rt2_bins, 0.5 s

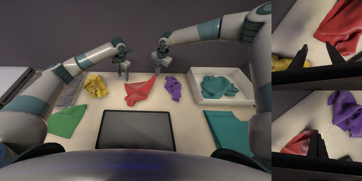R 658 -145 137, 0 0 -100, -64 -77 0, 2. L 633 113 117, -1 1 -100, -59 -81 0, 63. Base. Camera 129 2 680, 56 2 -83, 3 -100 0

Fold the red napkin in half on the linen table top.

0 128 117 124 127 128 119 255 128 114 123 127 129 139 139 128 128 128
